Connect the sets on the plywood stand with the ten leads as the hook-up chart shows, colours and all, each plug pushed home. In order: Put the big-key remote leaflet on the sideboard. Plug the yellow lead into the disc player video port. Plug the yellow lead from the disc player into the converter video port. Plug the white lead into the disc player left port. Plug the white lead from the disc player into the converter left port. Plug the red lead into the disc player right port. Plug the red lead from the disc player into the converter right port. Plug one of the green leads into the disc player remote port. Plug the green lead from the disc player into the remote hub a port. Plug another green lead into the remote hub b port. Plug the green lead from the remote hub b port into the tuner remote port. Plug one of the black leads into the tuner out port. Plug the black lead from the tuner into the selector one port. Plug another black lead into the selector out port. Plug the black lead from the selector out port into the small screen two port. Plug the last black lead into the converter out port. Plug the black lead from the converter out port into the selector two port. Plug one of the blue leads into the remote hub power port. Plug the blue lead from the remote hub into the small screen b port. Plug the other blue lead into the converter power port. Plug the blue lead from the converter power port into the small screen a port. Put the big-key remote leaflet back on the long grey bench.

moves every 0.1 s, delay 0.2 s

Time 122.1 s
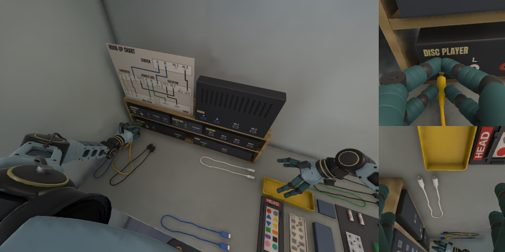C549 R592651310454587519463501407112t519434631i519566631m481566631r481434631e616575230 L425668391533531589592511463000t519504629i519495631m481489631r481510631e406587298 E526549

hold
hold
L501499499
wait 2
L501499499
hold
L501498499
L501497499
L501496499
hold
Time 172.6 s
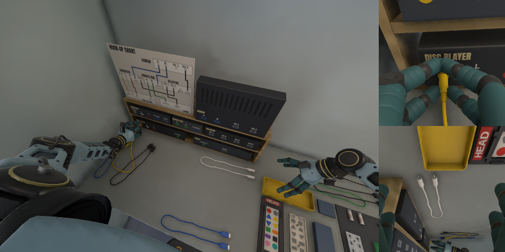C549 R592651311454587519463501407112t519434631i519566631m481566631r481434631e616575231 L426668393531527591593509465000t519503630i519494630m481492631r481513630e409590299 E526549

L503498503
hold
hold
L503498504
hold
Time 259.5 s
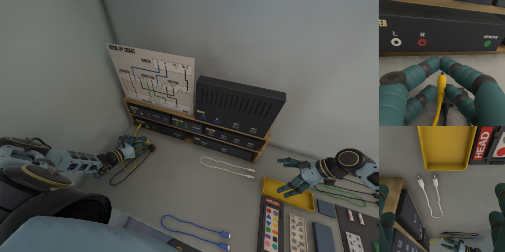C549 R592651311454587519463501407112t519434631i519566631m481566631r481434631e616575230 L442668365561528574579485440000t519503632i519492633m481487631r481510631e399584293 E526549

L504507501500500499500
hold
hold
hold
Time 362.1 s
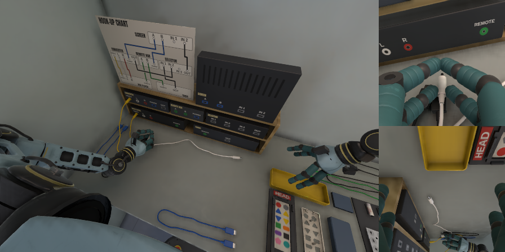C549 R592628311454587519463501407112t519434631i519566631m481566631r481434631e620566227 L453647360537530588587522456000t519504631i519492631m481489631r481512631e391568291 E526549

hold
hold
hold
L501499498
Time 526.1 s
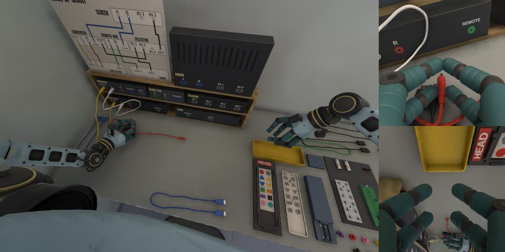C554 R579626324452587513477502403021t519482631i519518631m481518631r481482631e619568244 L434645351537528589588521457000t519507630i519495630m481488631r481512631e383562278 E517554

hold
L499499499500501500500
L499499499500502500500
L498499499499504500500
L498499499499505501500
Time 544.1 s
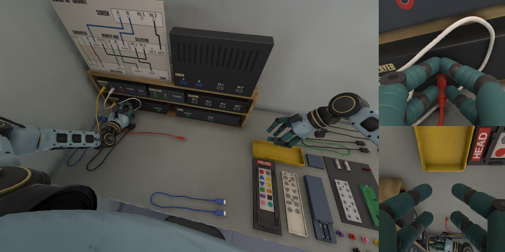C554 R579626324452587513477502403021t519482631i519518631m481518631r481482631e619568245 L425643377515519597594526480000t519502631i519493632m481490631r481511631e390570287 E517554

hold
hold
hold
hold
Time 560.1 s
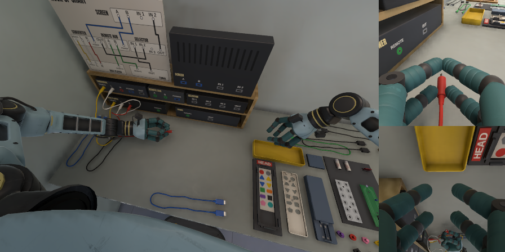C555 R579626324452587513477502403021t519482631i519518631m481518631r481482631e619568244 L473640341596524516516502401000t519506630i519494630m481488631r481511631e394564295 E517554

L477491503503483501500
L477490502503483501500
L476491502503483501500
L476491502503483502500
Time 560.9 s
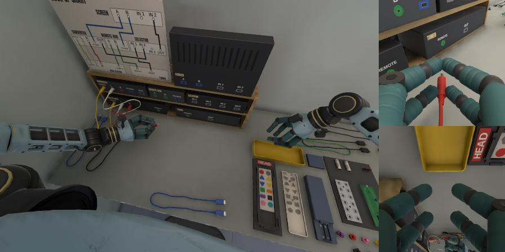C554 R579626324452587513477502403021t519482631i519518631m481518631r481482631e619568244 L458635344582525552552508415000t519506630i519494630m481488631r481511631e384559280 E517554

L473489504503483501500
L477491504503486501500
L482493503502488501500
hold
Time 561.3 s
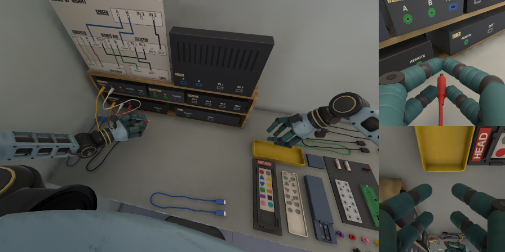C554 R579626324452587513477502403021t519482631i519518631m481518631r481482631e619568244 L449632346569524568567512427000t519506630i519494630m481488631r481511631e381556274 E517554

hold
L498499499
hold
hold
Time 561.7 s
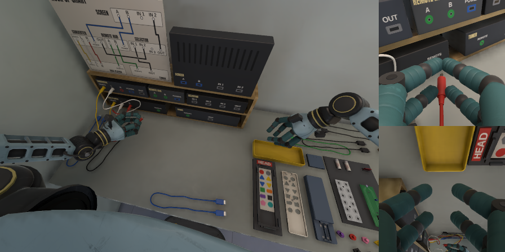C554 R579626324452587513477502403021t519482631i519518631m481518631r481482631e619568244 L445630347562524575574514434000t519506630i519494630m481488631r481511631e380555272 E517554

hold
L497502499501499501500
L494505500501497501500
L489510501501495502500
L486513503501494503500
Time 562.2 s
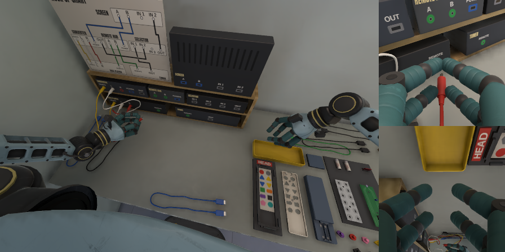C554 R579626324452587513477502403021t519482631i519518631m481518631r481482631e618568244 L444631347561524576575515435000t519506630i519494630m481488631r481511631e380555272 E517554

L484516503501493504500
L483516503501492505500
L483517503501492505500
L483517503501492504500
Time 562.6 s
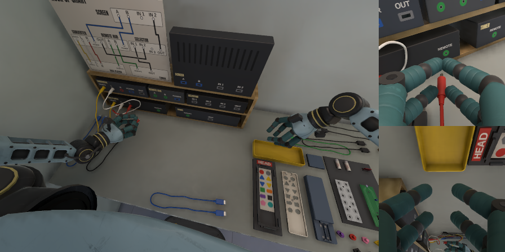C554 R579626324452587513477502403021t519482631i519518631m481518631r481482631e619568244 L439636349554525580579518441000t519506630i519494630m481488631r481511631e381556274 E517554

L485519504501494503500
L487519505
L490518505
L493514504
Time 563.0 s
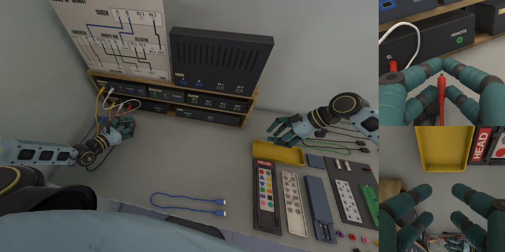C554 R579626324452587513477502403021t519482631i519518631m481518631r481482631e619568244 L434641350548526584582521446000t519506630i519494630m481488631r481511631e382558276 E517554

L496508503
hold
hold
hold
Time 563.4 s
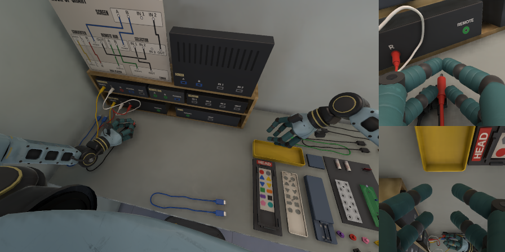C555 R579626324452587513477502403021t519482631i519518631m481518631r481482631e619568244 L432645352548526584582522447000t519506630i519494630m481488631r481511631e384561279 E517554

hold
L502500499
L503500498
L503501498
L503501498
L502502499
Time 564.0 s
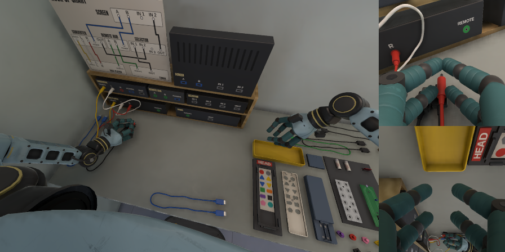C554 R579626324452587513477502403021t519482631i519518631m481518631r481482631e619568244 L432646352547526584582522447000t519506630i519494630m481488631r481511631e384561280 E517554

L501503499
hold
hold
hold
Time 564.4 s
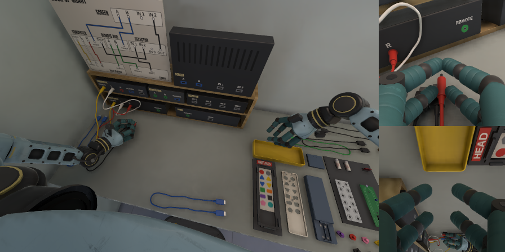C554 R579626324452587513477502403021t519482631i519518631m481518631r481482631e619568244 L433646352547526584582522447000t519506630i519494630m481488631r481511631e384562280 E517554

hold
Lt500497499i500506498m500507498r500493498
Lt500501500i500501499m500504499r500496499
Lt500505500i500495500m500499500r500501500
Lt500506500i500493500m500499500r500502500
Lm500499500
hold
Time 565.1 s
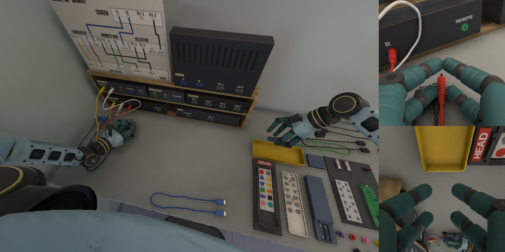C554 R579626324452587513477502403021t519482631i519518631m481518631r481482631e619568244 L433647351547526584582522447000t519508631i519493630m481488631r481512631e384562280 E517554

hold
L501500498
L501501498
L501502498
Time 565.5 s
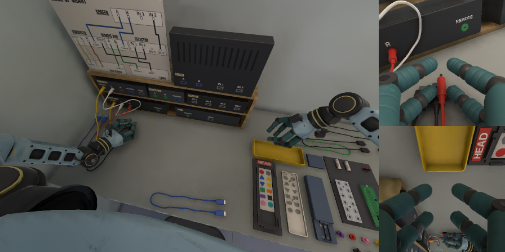C554 R579626324452587513477502403021t519482631i519518631m481518631r481482631e619568244 L433647351547526584582522447009t519513631i519487631m481487631r481514631e384562280 E517554

hold
hold
hold
hold
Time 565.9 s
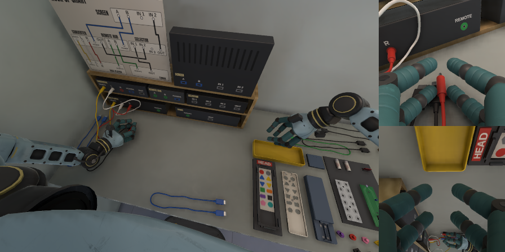C554 R579626324452587513477502403021t519482631i519518631m481518631r481482631e619568244 L433647351547526584582522447010t519513631i519487631m481487631r481514631e384563281 E517554

L500500499
L500501499
hold
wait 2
Lt500496500i500504500m500505500r500495500
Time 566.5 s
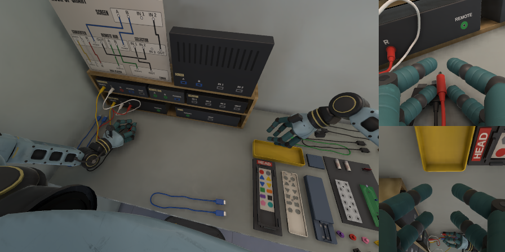C554 R579626324452587513477502403021t519482631i519518631m481518631r481482631e619568244 L433648351547526584582522447010t519513631i519487631m481486631r481514631e385563281 E517554

hold
Lm500501500r500499500
Lt500496500i500504500m500500499r500500499
Lt500496500i500504500
Lt500496500i500504500
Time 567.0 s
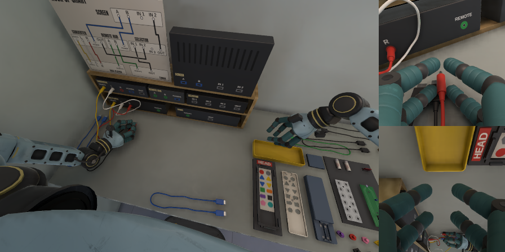C554 R579626324452587513477502403021t519482631i519518631m481518631r481482631e619568244 L433648351547526584582522447002t519509631i519491631m481487632r481513632e385563281 E517554

Lt500500499i500502499m500504499r500496499
Lt500497498i500507497m500510497r500490497
Lt500493496i500512493m500515494r500485494
Lt500491495i500514492m500517492r500483492
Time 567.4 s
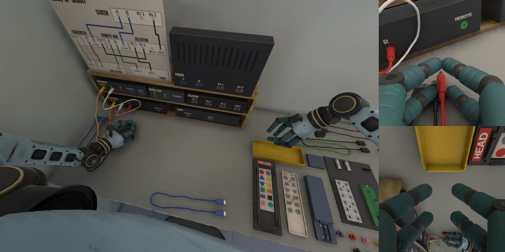C554 R579626324452587513477502403021t519482631i519518631m481518631r481482631e618568244 L433648351547526584582522447000t519507630i519493631m481488631r481512631e385563281 E517554

Lt500492496i500513493
Lr500484493
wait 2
Lt500494497i500511494m500515493r500486493
Lt500499499i500503498m500508497r500492497
Lt500505501i500495501m500501500r500500499
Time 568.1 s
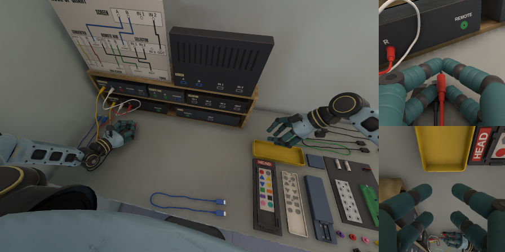C554 R579626324452587513477502403021t519482631i519518631m481518631r481482631e619568244 L433648351547526584582522447000t519506630i519495630m481488631r481511631e385563281 E517554

Lt500507501i500492501m500498500r500502500
Lt500506501r500502500
hold
hold
L500498499
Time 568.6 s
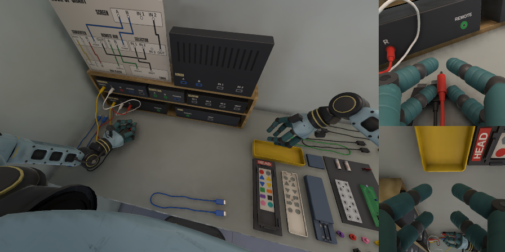C554 R579626324452587513477502403021t519482631i519518631m481518631r481482631e619568244 L433648351547526584582522447010t519513631i519487631m481486631r481514631e385563281 E517554

hold
L500498500
L500498500
Lt500496500i500504500m500505500r500495500
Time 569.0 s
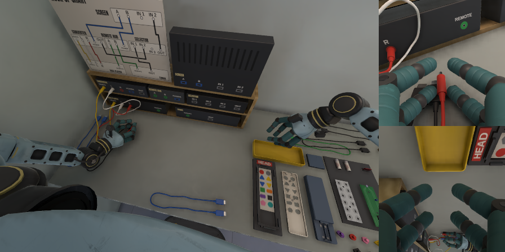C554 R579626324452587513477502403021t519482631i519518631m481518631r481482631e619568244 L433648351547526584582522447011t519513631i519487631m481486631r481514631e384563281 E517554

hold
Lt500496500m500502500r500500501
Lt500496500i500504500m500499499r500501499
Lt500496500i500504500
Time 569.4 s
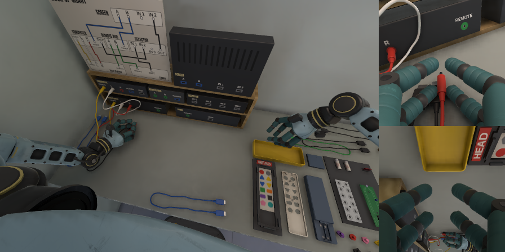C554 R579626324452587513477502403021t519482631i519518631m481518631r481482631e619568244 L433647351547526584582522447004t519510631i519490631m481488632r481513632e384563281 E517554

Lt500496500i500504500r500500499
Lt500499500i500501500m500501500r500498500
Lt500497499i500505498m500507498r500493498
Lt500493497i500511495m500513496r500487496
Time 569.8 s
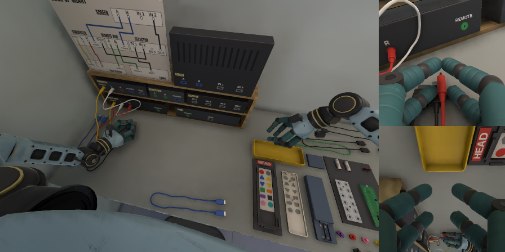C554 R579626324452587513477502403021t519482631i519518631m481518631r481482631e619568244 L433647351547526584582522447000t519506631i519492631m481487631r481514631e384563281 E517554

Lt500490495i500516492m500517493r500483493
hold
hold
hold
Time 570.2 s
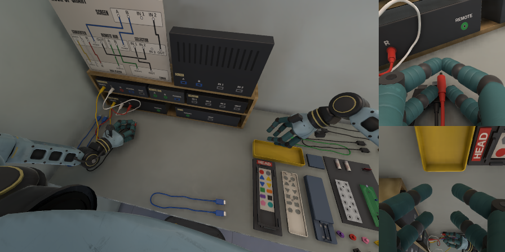C554 R579626324452587513477502403021t519482631i519518631m481518631r481482631e619568244 L433647351547526584582522447000t519505630i519494630m481489631r481512631e384563281 E517554

hold
hold
hold
L500495500
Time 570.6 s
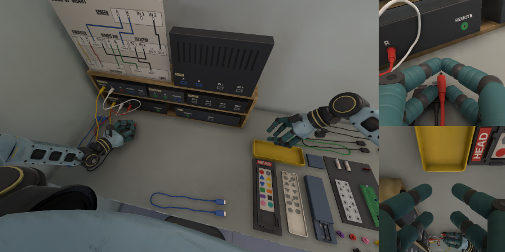C554 R579626324452587513477502403021t519482631i519518631m481518631r481482631e619568244 L433647351547526584582522447000t519505630i519494630m481489631r481512631e384563281 E517554

L500489500500499499500
L499481499500498500500
L499476497501497500500
L498472498501495501500
L498471500501493501500
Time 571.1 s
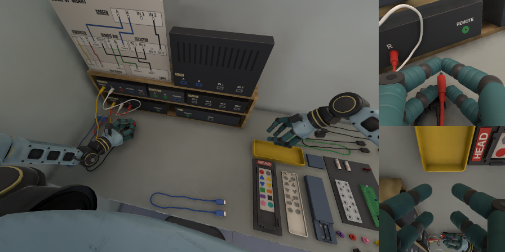C555 R579626324452587513477502403021t519482631i519518631m481518631r481482631e619568244 L433644351546526585583522448000t519505630i519494630m481489631r481512631e383560278 E517554

L498470502501491501500
L498469502502490501500
L497470502502490501500
L496471502502489501500
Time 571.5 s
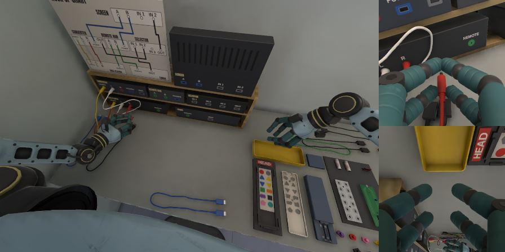C554 R579626324452587513477502403021t519482631i519518631m481518631r481482631e619568244 L432635352539526588586523455000t519505630i519494630m481489631r481512631e380555272 E517554

L495473503502489501500
L495475504502489501500r500484493
Re500499501 L494478505502490501500e497497490
L493481506501491501500
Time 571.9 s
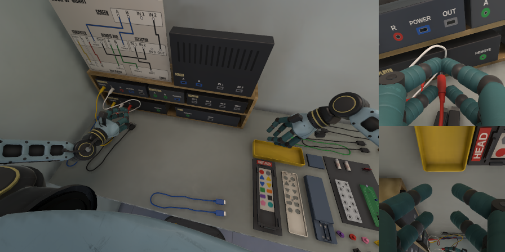C554 R579626324452587513477502403021t519482631i519518631m481518631r481482631e618568244 L431627353529525592590525465000t519505630i519494630m481489631r481512631e379552269 E517554

L491484510
L489487513
L486489518
L485490521
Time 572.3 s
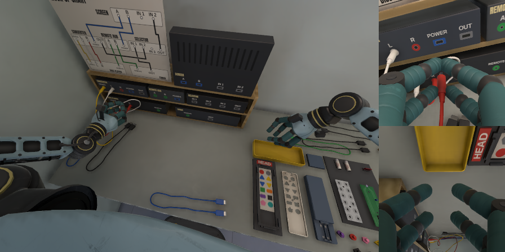C554 R579626324452587513477502403021t519482631i519518631m481518631r481482631e619568245 L428620356519524595593526475000t519505630i519494630m481489631r481512631e378551266 E517554

L486493523
L488494524
L491496525
L494497525
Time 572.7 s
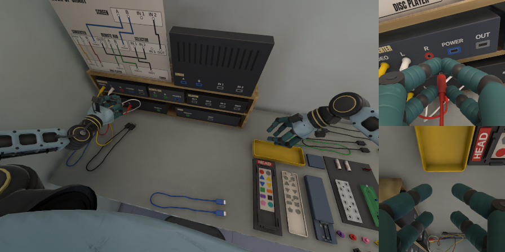C554 R579626324452587513477502403021t519482631i519518631m481518631r481482631e619568245 L424617362519524595593526475000t519505630i519494630m481489631r481512631e378551266 E517554

L497500522
L500502518
L500502511
hold
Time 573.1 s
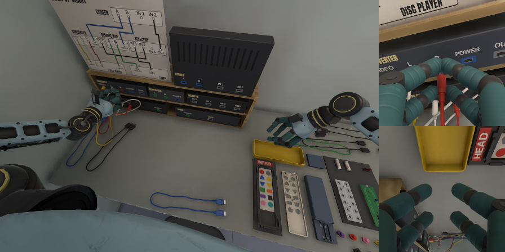C554 R579626324452587513477502403021t519482631i519518631m481518631r481482631e619568244 L422617370519524595593526475000t519505630i519494630m481489631r481512631e379552269 E517554

hold
hold
hold
hold
L501500500
